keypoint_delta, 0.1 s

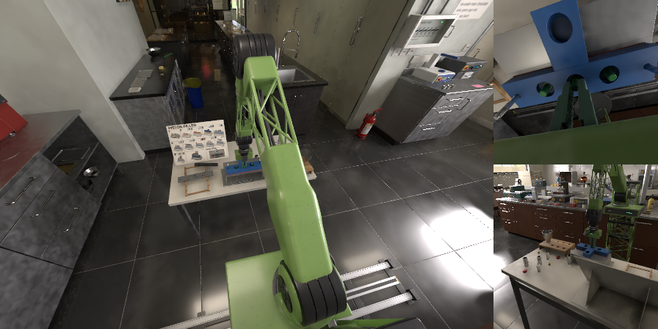R -19 821 774, 0 100 0, 98 0 22, 10. Base. Camera 938, 0 72 69, 100 0 0

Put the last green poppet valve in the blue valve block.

R500504499510500502490500498 B500500500
